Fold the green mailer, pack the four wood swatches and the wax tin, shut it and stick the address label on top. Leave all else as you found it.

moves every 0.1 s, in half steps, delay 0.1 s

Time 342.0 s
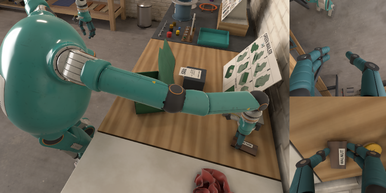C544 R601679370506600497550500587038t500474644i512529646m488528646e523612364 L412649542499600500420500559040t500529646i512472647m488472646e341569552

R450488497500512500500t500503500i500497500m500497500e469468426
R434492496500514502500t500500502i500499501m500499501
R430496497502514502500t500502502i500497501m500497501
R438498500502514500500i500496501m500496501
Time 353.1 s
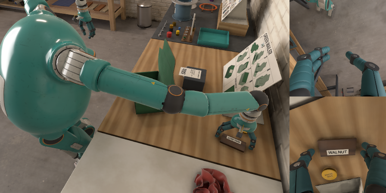C544 R597679372500600500414500550120t500431646i512568647m488568647e523613364 L412649542499600500420500559040t500529646i512472647m488472646e341569552

Rt500503501i500497501m500497501
Rt500506501i500495501m500495501
Rt500507502i500495501m500494501
R500502500
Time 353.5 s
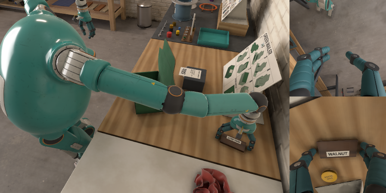C544 R597681372500600500414500550112t500435646i512564648m488565648e523613365 L412649542499600500420500559040t500529646i512472647m488472646e341569552

Rt500504501i500497501m500496501
Rt500510501i500493501m500493501
Rt500514501i500489501m500489501
Rt500514501i500489501m500489501
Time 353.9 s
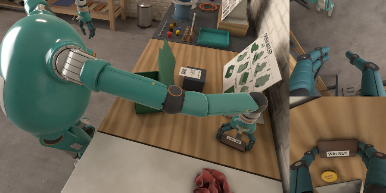C544 R597680372500600500414500550103t500441647i512560648m488561648e523613364 L412649542499600500420500559040t500529646i512472647m488472646e341569552

Rt500512500i500490500m500490500
Rt500512500i500491500m500491500
Ri500490500m500490500
Rt500514499i500488500m500489500
R500502502t500515499i500487500m500488500
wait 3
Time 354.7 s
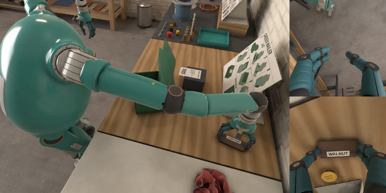C544 R596681372499600500414499550095t500444646i512556647m488556647e523613365 L412649542499600500420500559040t500529646i512472647m488472646e341569552

R496494500t500513501i500489501m500490501
R490488499t500511501i500491501m500491501
R478482497500504500500t500510501i500492501m500492501e485480449
R464482498500508500500t500509501i500493501m500493501e476474434
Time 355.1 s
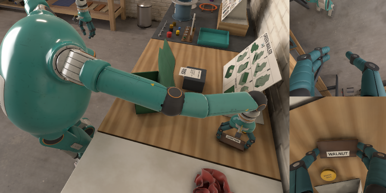C544 R595679372500600500414500550095t500444646i512556647m488556647e522613362 L412649542499600500420500559040t500529646i512472647m488472646e341569552

R444486498500516500500m500494501
R434488500502524500500t500508501i500494501
R428498501500524502500
R434500504500520500500
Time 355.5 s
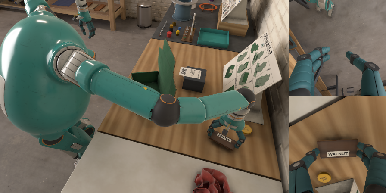C544 R583676372500600500421500562096t500444646i512556647m488556647e515606347 L412649542500600500420500559040t500529646i512472647m488472646e341569552

R440500502502518500500t500508500i500494500m500494500
R442498502502518502500m500495500
R444496504502518502500
R443496506500516500500
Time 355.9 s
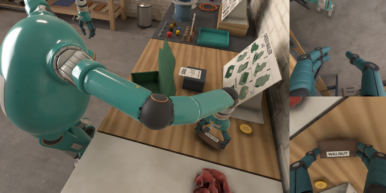C544 R570676372500600500430500572096t500444646i512556647m488556647e508597337 L412649542499600500420500559040t500529646i512472647m488472646e341569552

R444496504500516500500t500507501
R444496504500516502500
R442496504502516502500
R446496504502516502500
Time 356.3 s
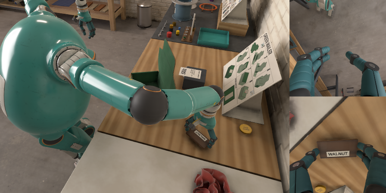C544 R557675374500600500440500580096t500443646i512556647m488556647e503588334 L412649542499600500420500559040t500529646i512472647m488472646e341569552

R466498504
R488500501
hold
hold
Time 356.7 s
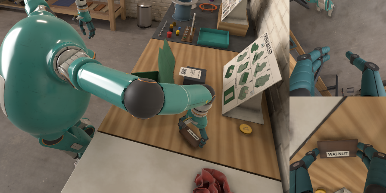C544 R551675374500600500444500583096t500443646i512556647m488556647e500581333 L412649542499600500420500559040t500529646i512472647m488472646e341569552

R476498504500506500500
R447494507500514500500
R419492509500522500500
R403488514500528500500
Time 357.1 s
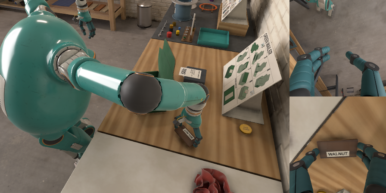C544 R544674375500600500450500587096t500443646i512556647m488556647e498577333 L412649542499600500420499559040t500529646i512472647m488472646e341569552

R402474520500530500500
R414462526500530502500
R438458532500524502500e470458506
R458460533500518500500e478474503
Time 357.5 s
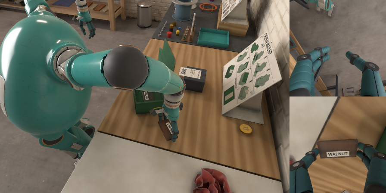C544 R524668380500600500470500595096t500443646i512556647m488556647e490562336 L412649542499600500420500559040t500529646i512472647m488472646e341569552

R468462534502516500500
R468462536502516502500
R466468556500514502500
R467476572500510502500
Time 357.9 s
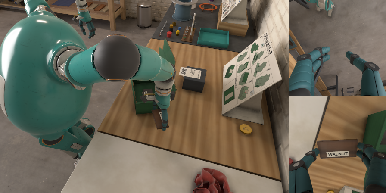C544 R517660388500600500482500598096t500443646i512556647m488556647e486557337 L412649542499600500420500559040t500529646i512472647m488472646e341569552

R477486573
R486492563
R490494559
R490492557
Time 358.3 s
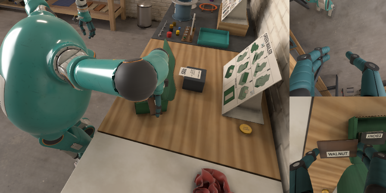C544 R512657403500600500485500599096t500443646i512556647m488556647e495569335 L412649542499600500420500559040t500529646i512472647m488472646e341569552

R492492558
R492494556
R490498555
R490500557
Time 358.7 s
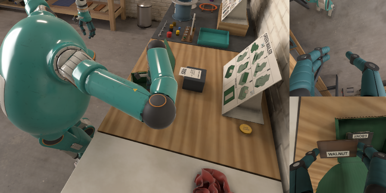C544 R511655415500600501485499599096t500443646i512556647m488556647e509598339 L412649542499600500420499559040t500529646i512472647m488472646e341569552

R490508557
R488516559
R488520561e529538570
R490524559500500498500e526518564
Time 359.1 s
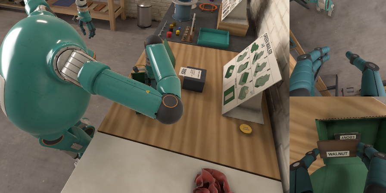C544 R508658428499600500485500599096t500443646i512556647m488556647e518612353 L412649542499600500420499559040t500529646i512472647m488472646e341569552

R493534544e515516545
R494546528e504526524
R497548514
R499548508
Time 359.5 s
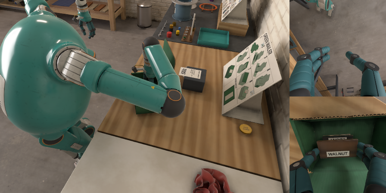C544 R507665436500600500485500599096t500443646i512556647m488556647e522617364 L412649542499600500420500559040t500529646i512472647m488472646e341569552

R500536504
R500522500
R498510500
hold
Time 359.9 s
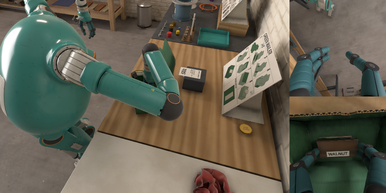C544 R507672437500600500485500599096t500443646i512556647m488556647e521621364 L412649542499600500420500559040t500529646i512472647m488472646e341569552

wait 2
R500498500t500504500i500497500m500497500
R500498502t500499500i500500501m500500501
R500494502t500498500i500502500m500502500
R500488500t500497500i500503500m500503500
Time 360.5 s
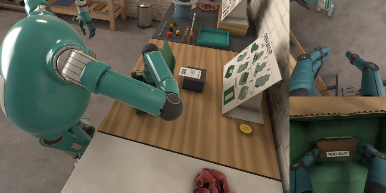C544 R507672437500600500485500599098t500442646i512557647m488557647e521622364 L412649542499600500420500559040t500529646i512472647m488472646e341569552

R500476498t500497500i500504500m500504500
R498464496t500493500i500507500m500507500
R501454492
R505452482
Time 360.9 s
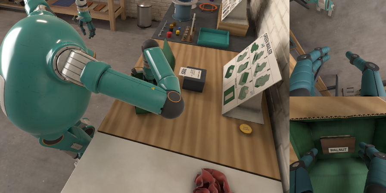C544 R507666437500600500485500599109t500437646i512563647m488563647e522619364 L412649542499600500420500559040t500529646i512472647m488472646e341569552

R509452455
R511456425
R512470409
R514482405
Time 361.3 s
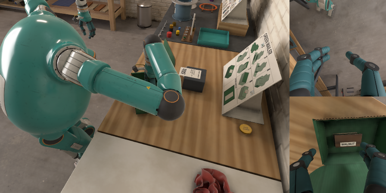C544 R509656425501600501485499599113t500434646i512564647m488565647e519609354 L412649542499600500420500559040t500529646i512472647m488472646e341569552

R512494411
R507502418
R507506422
R515502421e406342496
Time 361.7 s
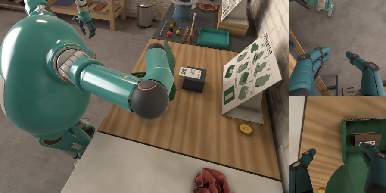C544 R511656406500600500485500599114t500434646i512565647m488565647e503584335 L412649542499600500420500559040t500529646i512472647m488472646e341569552

R523498421500502500500e418384505
R535500426500504498500e438428504
R545508433500506498500t500498500i500502500m500502500e462462503
R556514442500510496500
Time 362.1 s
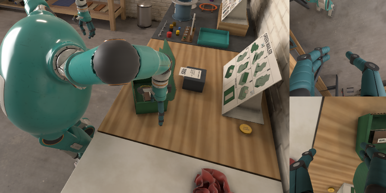C544 R516656390501600500487500599114t500434646i512565647m488565647e486558335 L412649542499600500420500559040t500529646i512472647m488472646e341569552

R568516448498514494500t500498500i500502500m500502500
R575518457499514492500i500501500
R570520469498512494500t500499500i500501500m500501500
R561520480498510496500i500501500
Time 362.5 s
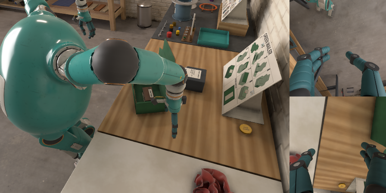C544 R531660379505600500496500600119t500432646i512567647m488567647e485558335 L412649542499600500420500559040t500529646i512472647m488472646e341569552

R543516489498506496500
R520508495
hold
hold
